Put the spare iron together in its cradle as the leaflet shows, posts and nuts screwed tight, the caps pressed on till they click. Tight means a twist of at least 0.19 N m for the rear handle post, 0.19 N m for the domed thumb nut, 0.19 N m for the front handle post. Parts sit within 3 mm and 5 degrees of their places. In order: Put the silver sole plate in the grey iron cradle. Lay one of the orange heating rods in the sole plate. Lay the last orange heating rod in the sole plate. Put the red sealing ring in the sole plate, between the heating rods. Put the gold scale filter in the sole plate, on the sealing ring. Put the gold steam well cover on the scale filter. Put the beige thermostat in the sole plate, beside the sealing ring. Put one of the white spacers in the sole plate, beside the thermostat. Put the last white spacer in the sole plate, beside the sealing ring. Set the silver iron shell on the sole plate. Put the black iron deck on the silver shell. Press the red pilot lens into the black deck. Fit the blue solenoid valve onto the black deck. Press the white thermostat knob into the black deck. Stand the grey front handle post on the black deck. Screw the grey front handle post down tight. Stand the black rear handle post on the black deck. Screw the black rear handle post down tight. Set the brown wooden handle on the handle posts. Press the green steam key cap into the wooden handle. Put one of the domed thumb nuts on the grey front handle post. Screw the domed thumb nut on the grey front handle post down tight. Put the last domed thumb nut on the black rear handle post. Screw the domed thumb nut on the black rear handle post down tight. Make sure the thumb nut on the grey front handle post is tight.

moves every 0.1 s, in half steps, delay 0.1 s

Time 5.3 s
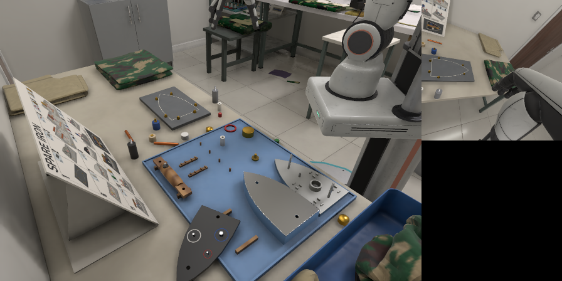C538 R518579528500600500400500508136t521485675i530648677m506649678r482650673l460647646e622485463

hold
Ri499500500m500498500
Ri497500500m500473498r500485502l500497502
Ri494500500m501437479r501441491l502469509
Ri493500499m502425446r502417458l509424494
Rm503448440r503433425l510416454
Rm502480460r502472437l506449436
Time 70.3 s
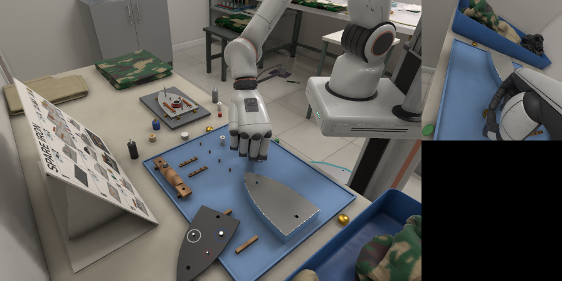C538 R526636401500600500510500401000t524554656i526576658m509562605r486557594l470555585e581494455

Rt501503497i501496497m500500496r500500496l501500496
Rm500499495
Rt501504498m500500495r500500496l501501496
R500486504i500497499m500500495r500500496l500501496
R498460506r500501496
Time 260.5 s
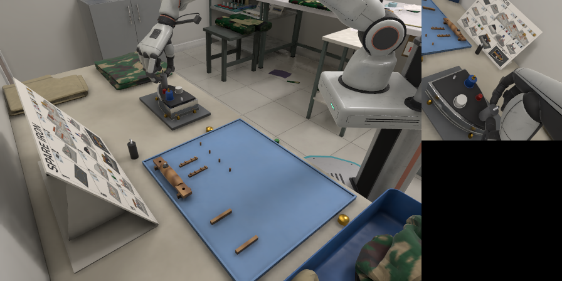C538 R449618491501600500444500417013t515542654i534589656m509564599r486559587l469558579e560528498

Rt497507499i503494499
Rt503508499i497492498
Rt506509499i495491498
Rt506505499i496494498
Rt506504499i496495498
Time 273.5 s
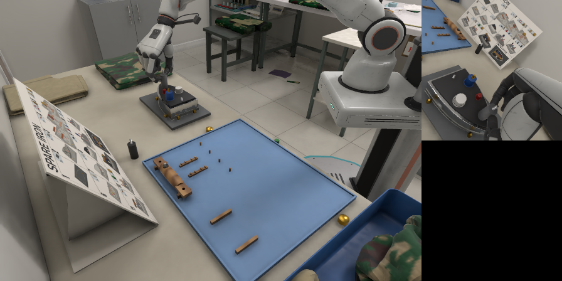C538 R448618491501600500444501417006t520546654i526585656m509564599r486559587l469558579e559528498

Rt506497500i499503500
Rt506494500i499506500
hold
Rt500498500
Ri501501500
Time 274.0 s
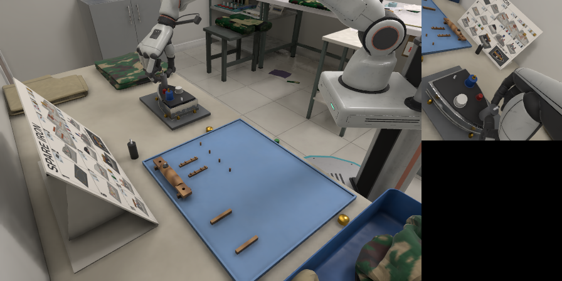C538 R449618491501600500444500417015t526541654i525591656m509564599r486559587l469558579e560528498

Rt498500500i501500500
Rt501500500i499500500
Rt500501501i499501501m500499504r500499502l500499502
Rm500500503r500497505
Rt499501501m500499506r500498506l501498505
Rt499505500i500495500
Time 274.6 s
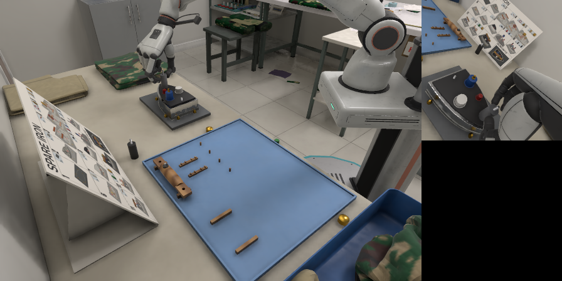C538 R449618491501600500444500417015t525541655i524592657m509563603r486557592l469557582e560528498

R504498500
R504498500500506500500t500499500i501495500
R502498498500516500500i501495500
R502498498500520502500i500498500
R504498500500522502500t501506498i501495497m500500498r500500498l501500499
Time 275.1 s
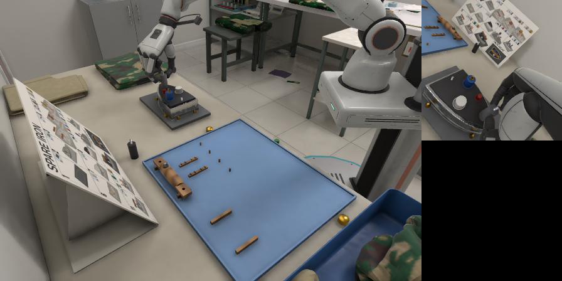C538 R449618491501600500436500423011t524541655i525586657m509562605r486557594l470556584e562524497

R504496502500522500500t501513495i502490494m500499495r500500496l501500496
R502498502500522500500t502517493i503486492r500500496
R502496500502522502500t502514494i502486493m500500495r500500496l501501496
R502494500502522502500t502516494i502485493m500500495r500500496l501501496
R502494500500524500500m500500496r500501496
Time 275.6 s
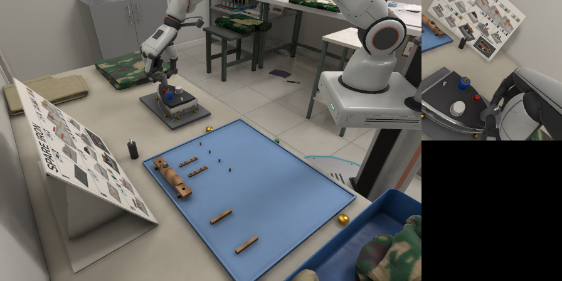C538 R449618491501600500421500439007t522545654i526585656m509562598r486557588l470557579e566518495

R500496502500524500500t504516494m500500496r500501496l500501497
R500496502502522502500m500500496r500501496l500501497
R502496502502522502500t506516493m500500496r500501496l500501497
R502496502502524500500m500501496r500501497l500501497
R502496502500524500500r499501497
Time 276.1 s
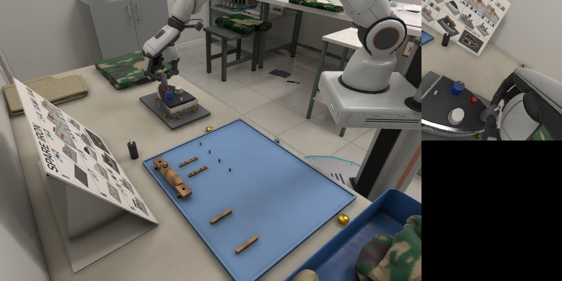C538 R449618491500600500410500457007t522545654i526584656m509562591r486558582l469559574e570513492

R502496500500522500500
R502496500502522500500m500502499r499502499l500501499
R504496500502520500500
R504496500502514500500
R502496500502510500500r500502499
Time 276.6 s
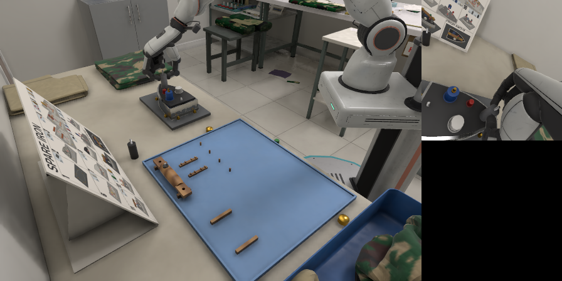C538 R449618491500600500403500474008t521545654i526584656m509564589r485560580l469560572e572510490

R502496500500508500500
R502496500500508500500
R502496500500508500500
R504496500502508500500
R502496500502510500500
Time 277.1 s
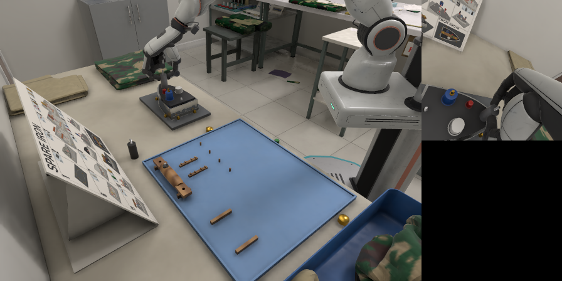C538 R449618491500600499402500480008t521545654i526584656m509564589r486561579l469560572e573510489

R502496500500510500500t508516493i502486493
R502496500500508500500
R502496500502508500500
R504496500502510500500
R504496500500510500500
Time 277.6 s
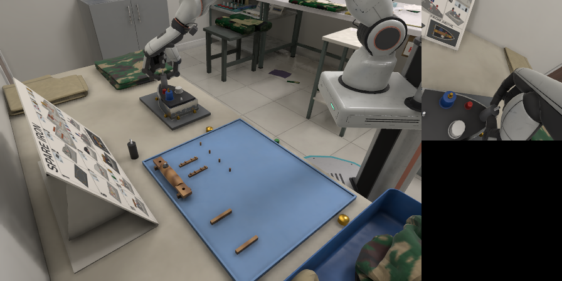C538 R449618491500600500401500488008t521545654i525584656m509564589r486561579l469560572e574509488

R502496500500508500500
R502496500500508500500
R504496500500510500500
R502498500500498500500t509517493i502487494
hold
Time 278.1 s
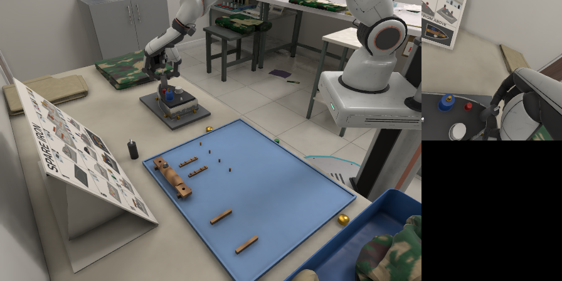C538 R449618491500600499400500491008t521545654i525584656m509564589r486561579l469560572e574508488

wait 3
Rt505510496i501492497
Rt501502499i500498499
Rt500499500i500501500
Rt501499500i500502500
Rt501499500i500502500
Rt501498500i500502500
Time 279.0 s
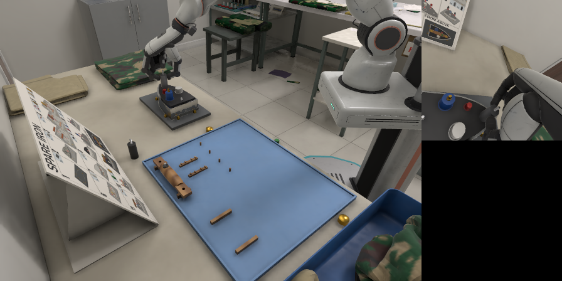C538 R449618491500600499400500491012t521542655i525586656m509564589r486561579l469560572e574509488

Rt500497500i499503500
hold
Rt501500500i500503500m500499505r500498503l501498503
Rt502502500i500502500m500499508r500499505l500498504
R502488500t502502500m500500508r500496506l501497508
R500464498m500500508r500498508l500499505
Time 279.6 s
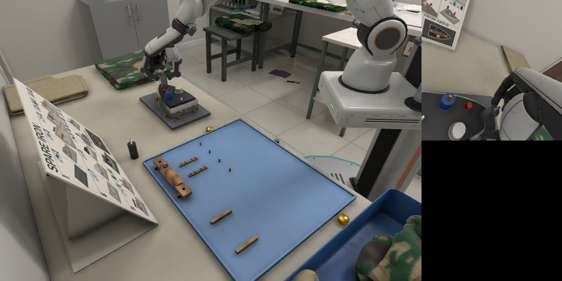C538 R449618491500600499400500491015t523541655i525591656m509563597r486559585l469557577e574508488

R497444484500496500500m500499507r500500505l500500504
R494442452500492500500t501501500m500500503r500501505l501500502
R491456424502490500500m500500502r500500503l501500502
R486472407502490500500m500499502r500500503l501500502
R482488401500488500500m500499502r500499502l500500502
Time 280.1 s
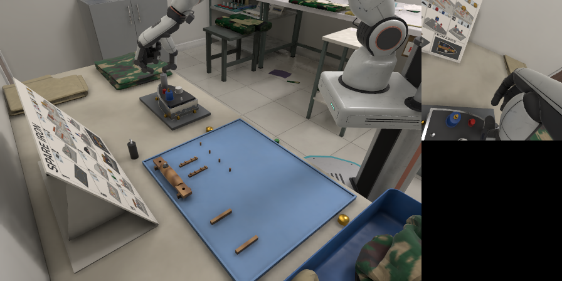C538 R446606476500600500401500484014t524542655i525591656m509562604r486558592l469557582e576506482

R482498401500488500500m500500502l500499502
R482502399498490500500
R482504401498490500500l501499501
R482504401500488500500
R484504403500488502500
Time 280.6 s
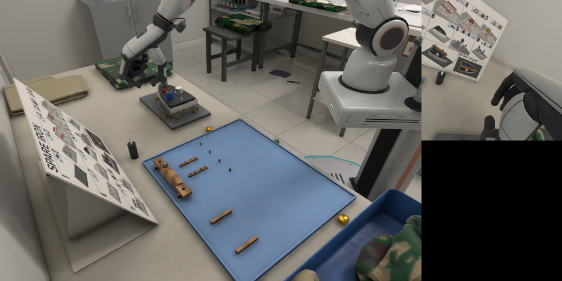C538 R441607448501600501404501474013t524542655i525591656m509562606r486557594l470555585e570512473

R486504403498490502500
R486506405498490502500
R484510403498488502500
R486520403498488500500
R488532413498490502500
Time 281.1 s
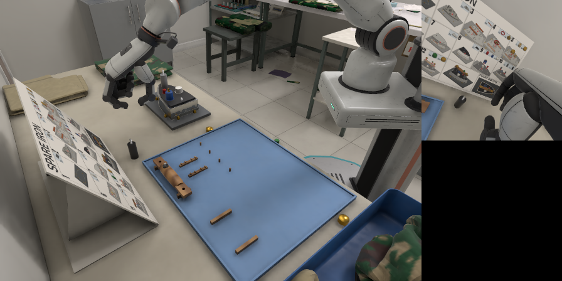C538 R436610421501600501407502463013t524542655i525591656m509562606r486557594l470555585e563523462

R489544423498490502500
R492548444498492502500
R497546470498494502500
R500536490
hold
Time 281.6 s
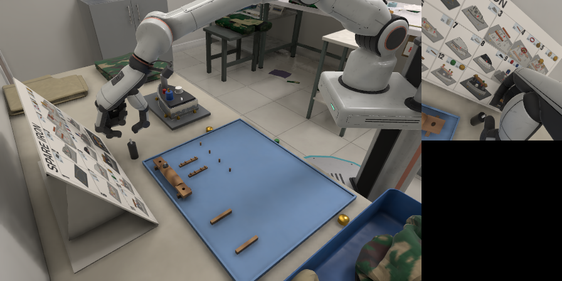C538 R434622408501600501410501457013t524542655i525591656m509562606r486557594l470555585e558533456

R502502502
hold
hold
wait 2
R502496504
hold
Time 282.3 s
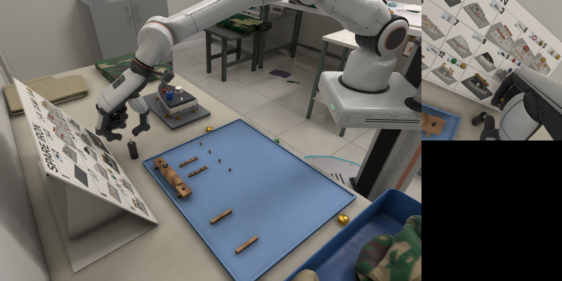C538 R434623407501600500410501457013t524542655i525591656m509562606r486557594l470555585e558533456

R502496502
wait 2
Rt500498500i500502500
R504500502t500497500i499503500
R506504502
R506508502
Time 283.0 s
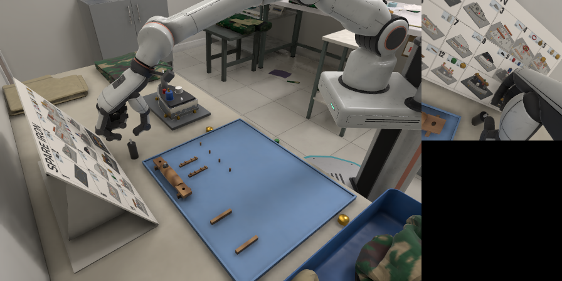C538 R435624408501600500410501457017t524539655i524594656m509562606r486557594l470555585e558533457

R504508502500498500500
R502508502
R500508502
R502508502
R502510502
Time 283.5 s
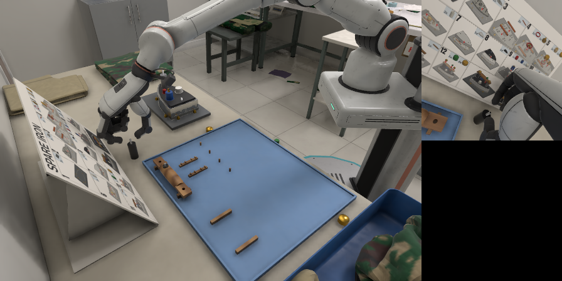C538 R435627408501600500410501457018t524539655i524594656m509562606r486557594l470555585e558534456

R502510502
R502510502
R502508502
R502508502
R502508502
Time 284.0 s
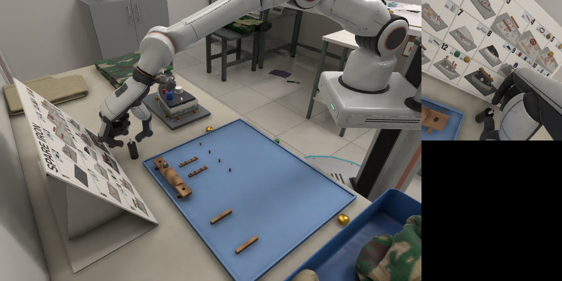C538 R435630408501600500410501457018t524539655i524594656m509562606r486557594l470555585e557535456

R502508502
R502508502
R504510502
R504510502
R502508500
